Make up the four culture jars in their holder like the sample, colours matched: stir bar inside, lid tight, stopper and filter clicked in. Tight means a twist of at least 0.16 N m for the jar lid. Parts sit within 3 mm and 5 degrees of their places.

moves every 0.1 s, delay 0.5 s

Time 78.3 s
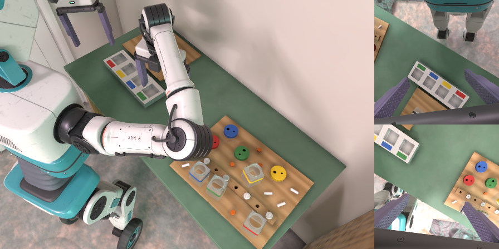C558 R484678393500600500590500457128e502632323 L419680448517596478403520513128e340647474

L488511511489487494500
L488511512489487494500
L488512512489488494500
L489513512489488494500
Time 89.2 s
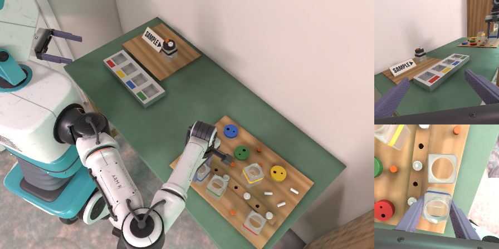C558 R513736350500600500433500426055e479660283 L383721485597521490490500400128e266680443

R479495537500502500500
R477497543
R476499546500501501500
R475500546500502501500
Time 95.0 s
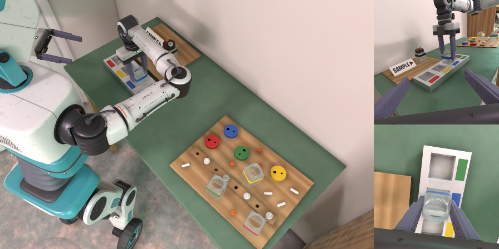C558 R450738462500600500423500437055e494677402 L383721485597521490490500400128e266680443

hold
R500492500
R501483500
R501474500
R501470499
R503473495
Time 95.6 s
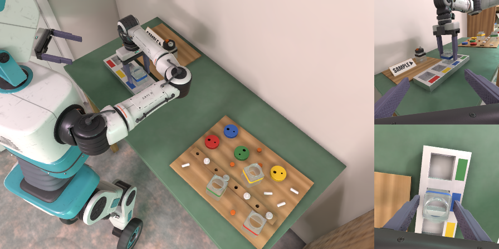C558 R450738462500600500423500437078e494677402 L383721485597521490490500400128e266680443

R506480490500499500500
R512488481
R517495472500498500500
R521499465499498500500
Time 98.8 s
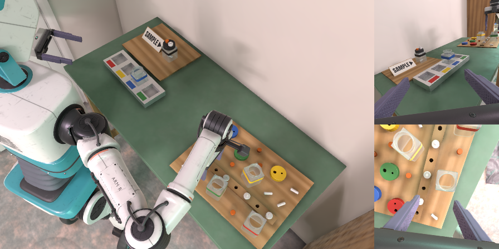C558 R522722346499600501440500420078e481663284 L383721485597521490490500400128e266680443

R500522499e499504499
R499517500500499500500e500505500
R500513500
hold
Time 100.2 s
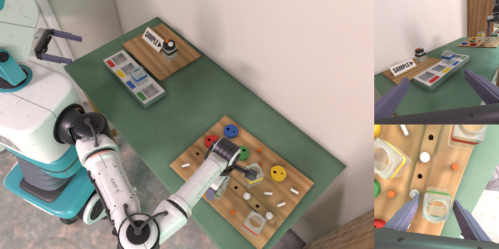C558 R527738337500600500442500418078e477664281 L383721485597521490490500400128e266680443

hold
R500500500500500500495
hold
R500500500500500500495
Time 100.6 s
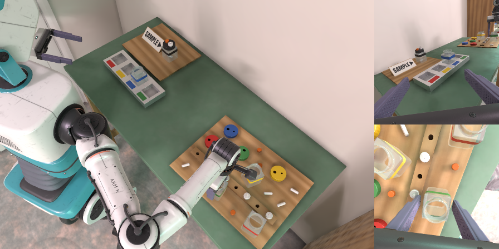C558 R527738337500600500442500418073e477664281 L383721485597521490490500400128e266680443

hold
R500500500500500500495
hold
R500500500500500500495
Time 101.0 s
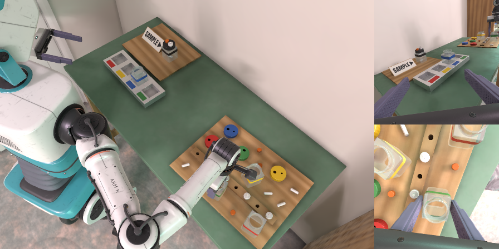C558 R527738337500600500442500418063e477664281 L383721485597521490490500400128e266680443

hold
R500500500500500500495
hold
R500500500500500500504
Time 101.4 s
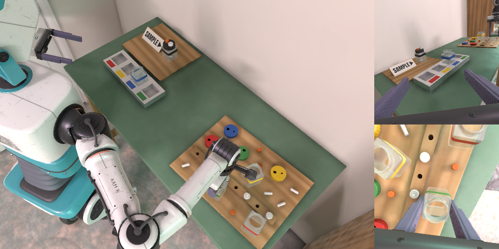C558 R527738337500600500442500418055e477664281 L383721485597521490490500400128e266680443

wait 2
R500493500
R500485500
R499477501
R498472503
R494475510500501500500e504501502
R490481518
R485490526500502500500
R480498534500503500500
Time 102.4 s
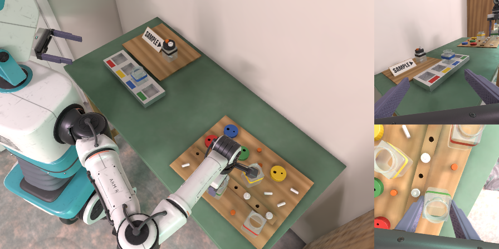C558 R527733337500600500442500418055e476663281 L383721485597521490490500400128e266680443

R477500541500503500500
R475499546500503501500e528502520
R474500547500503501500e531504525
R475500546501503500500e531504529
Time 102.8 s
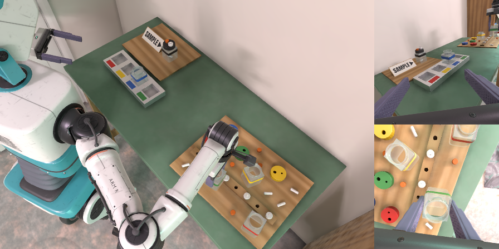C558 R524724342500600500441500419055e478663282 L383721485597521490490500400128e266680443

R474500544501503500500e530504531
R475499544501503500500e530504536
R475500544501503501500
R474500544500503501500
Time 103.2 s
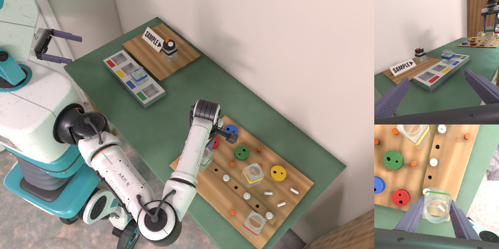C558 R513724361500600499437500422055e487663289 L383721485597521490490500400128e266680443

R473500544500503500500
R473500544501503500500
R475499544501503500500
R477498545501503500500e513503556
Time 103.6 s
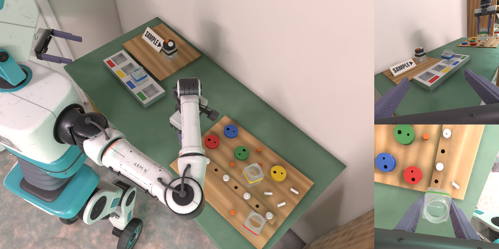C558 R502724380501600500434500425055e501665303 L383721485597521490490500400128e266680443

R476499546501503501500
R474500546501503500500
R474500545500502500500
R476498545501502500500
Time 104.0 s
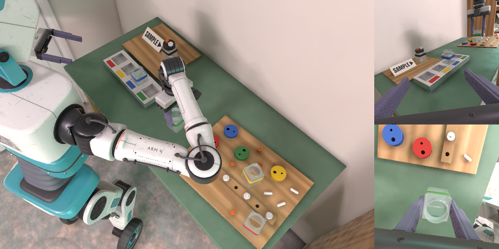C558 R490724399500600499430500428055e513668326 L383721485597521490490500400128e266680443

R475499543501503500500
R474500541501503500500
R477502537501502500500
R481504532501502500500
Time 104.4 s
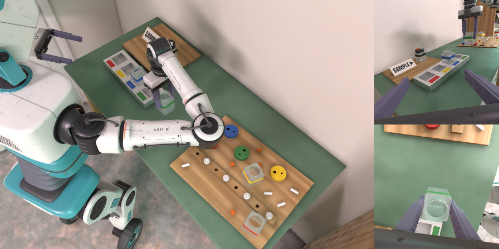C558 R479724419500600499427500431055e516670352 L383721485597521490490500400128e266680443

R487510524
R492514515501501500500
R497514507
R499511501
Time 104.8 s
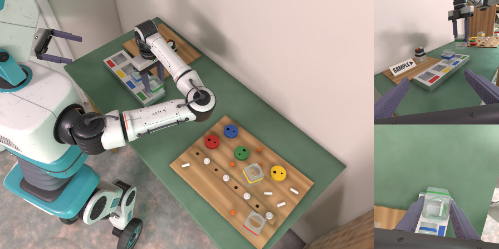C558 R468724438500600499425499434055e511671375 L383721485597521490490500400128e266680443

R500508499
R500507499
hold
hold
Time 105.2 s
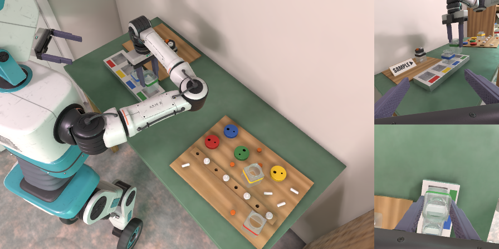C558 R463728447500600500423500436055e506673386 L383721485597521490490500400128e266680443

hold
R500501500
R500503499
R500504499
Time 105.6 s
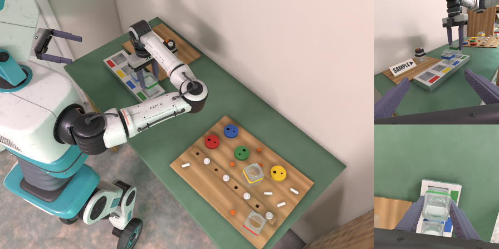C558 R463732446500600500423500436055e506675386 L383721485597521490490500400128e266680443

R500504500
R500504500
R499504500
hold
R500502500
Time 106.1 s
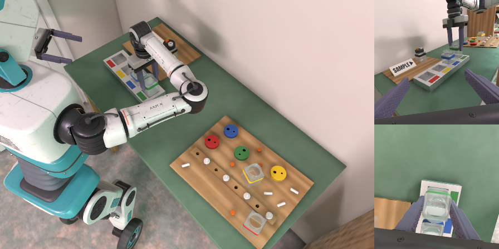C558 R463733446500600500423500436055e506675386 L383721485597521490490500400128e266680443

hold
hold
R500500500
R500499500
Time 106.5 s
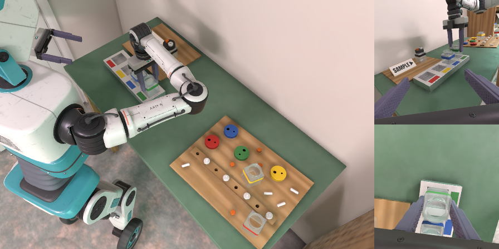C558 R463734446500600500423500436055e506676386 L383721485597521490490500400128e266680443

hold
R499500501
R499502501
R500503501
R500502500
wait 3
R500503500
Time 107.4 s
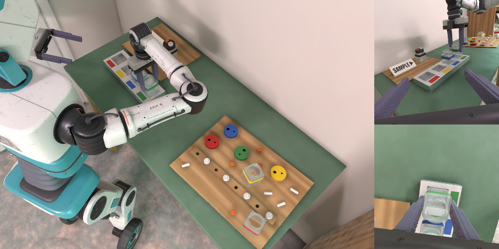C558 R463735446500600500423500436055e506676386 L383721485597521490490500400128e266680443

R500507500
R501508500
R501507501
hold
hold
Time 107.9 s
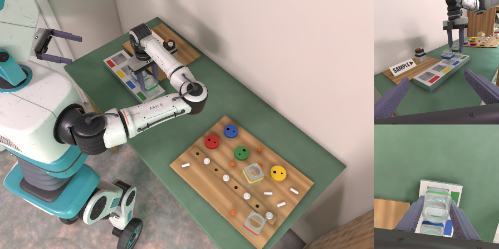C558 R463735446500600500423500436055e506676386 L383721485597521490490500400128e266680443

hold
R500501500500500500523
hold
hold
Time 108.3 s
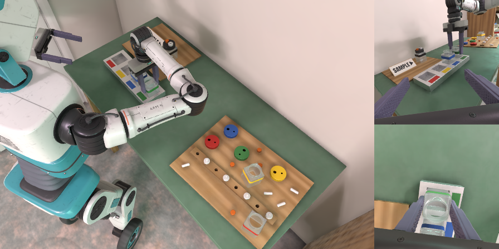C558 R463738447500600500423500436055e506678386 L383721485597521490490500400128e266680443

hold
hold
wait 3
R500492500
R500484500
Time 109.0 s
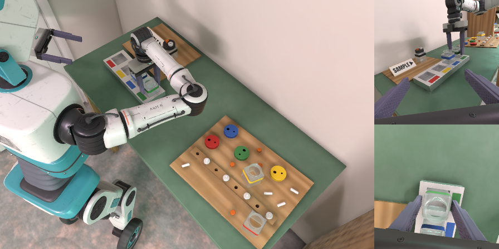C558 R463738447500600500423500436078e506678386 L383721485597521490490500400128e266680443

R500475499
R500470498
R504472495
R509480490500501500500
R515489483500502500500
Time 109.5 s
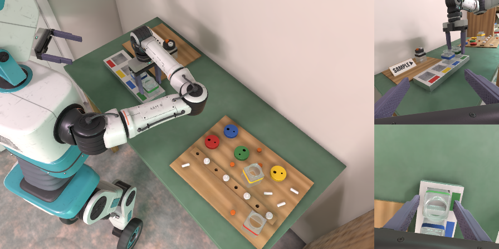C558 R463736447500600500423500436078e506677386 L383721485597521490490500400128e266680443

R521496477500502500500
R529499470499503500500e515496462
R534499465499503500500
R534499464500503500500
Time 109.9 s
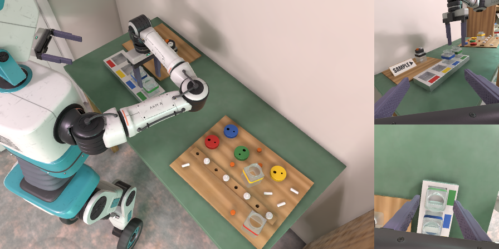C558 R464725445500600500423500436078e507672386 L383721485597521490490500400128e266680443

R534501465500503500500
R535501466499503500500
R537500466499504500500
R537499464499504500500
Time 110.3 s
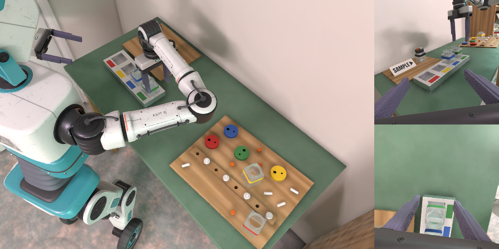C558 R475723434500600500421500439078e512671373 L383721485597521490490500400128e266680443

R536499463499503500500
R536500464499503500500
R537500464500503500500
R537500464500503499500
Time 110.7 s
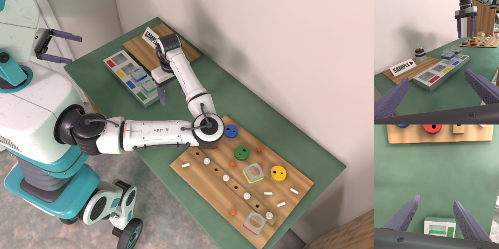C558 R490723419500600500418500443078e516670352 L383721485597521490490500400128e266680443

R536500465499504499500
R535499464499504500500
R535499463500503500500
R535500463500503499500
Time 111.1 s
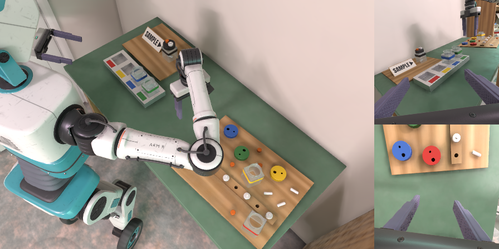C558 R506722403499600500415500447078e514669332 L383721485597521490490500400128e266680443

R535501464499504499500
R534500465499504500500
R535499464500503500500
R536499463500503499500e493500489
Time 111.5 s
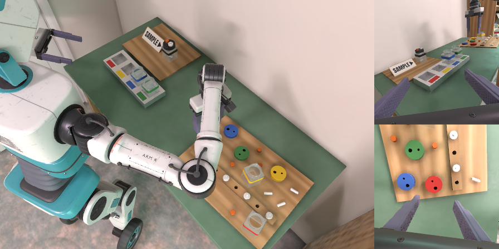C558 R522722387499600500413499452078e509667316 L383721485597521490490500400128e266680443

R535499463499503499500
R533499466499503499500
R530501469500503499500
R524506475500503499500
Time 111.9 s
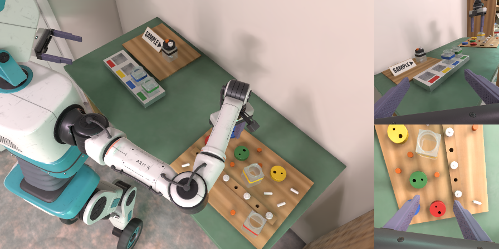C558 R537722372499600500410499456078e503665306 L383721485597521490490500400128e266680443

R517512481
R510520490
R504526495
R501525498
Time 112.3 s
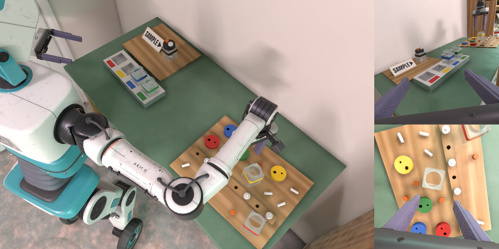C558 R552722356499600500408499460078e501664303 L383721485597521490490500400128e266680443

R500521499500501500500
R500517499
R501514499
R500508499
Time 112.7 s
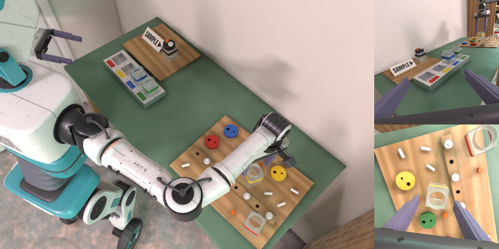C558 R559729349500600500407500462078e500664302 L383721485597521490490500400128e266680443

hold
R500500500
hold
R500500500500500500495
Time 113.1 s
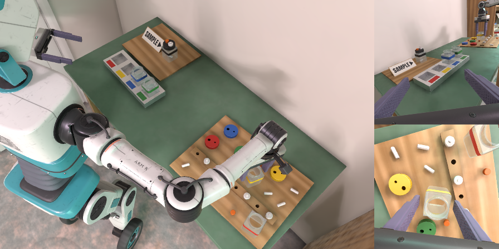C558 R559737348500600500407500463078e500664302 L383721485597521490490500400128e266680443

R500500500
R500500500500500500495
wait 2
R500500500500500500495
hold
R500500500500500500495
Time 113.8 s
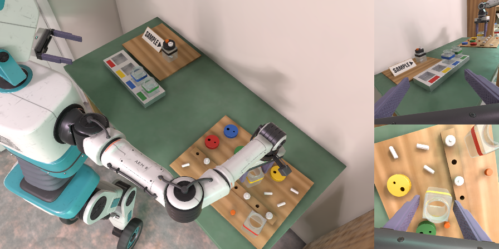C558 R559739348500600500407500463078e500664302 L383721485597521490490500400128e266680443

hold
R500500500500500500495
hold
R500500500500500500495
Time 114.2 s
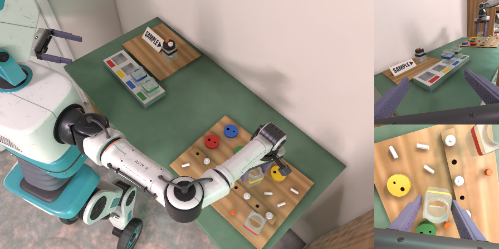C558 R559739348500600500407500463068e500664302 L383721485597521490490500400128e266680443

hold
R500500500500500500495
hold
R500500500500500500495
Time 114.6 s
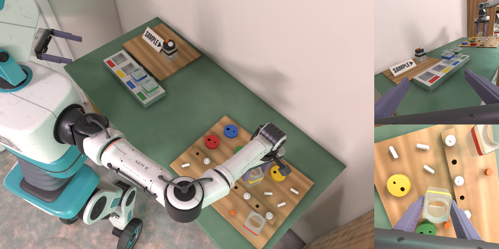C558 R559739348500600500407500463058e500664302 L383721485597521490490500400128e266680443

hold
R500500500500500500504
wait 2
R500493500e500504499
R500484500
R499475502
R497470504
R492473508500499500500
R486479513500498500500
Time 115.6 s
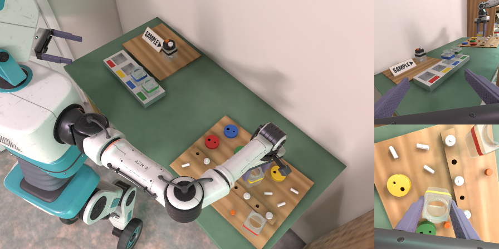C558 R559739348500600500407500463055e500664302 L383721485597521490490500400128e266680443

R479487521500497500500
R472492528500496500500
R466495532500496501500
R462495533500496501500e504504505
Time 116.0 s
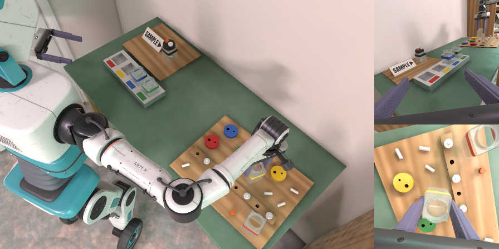C558 R559729349500600500407500463055e500664302 L383721485597521490490500400128e266680443

R462495533500496501500
R463495534500495501500
R464494534500495501500
R465493534501496501500
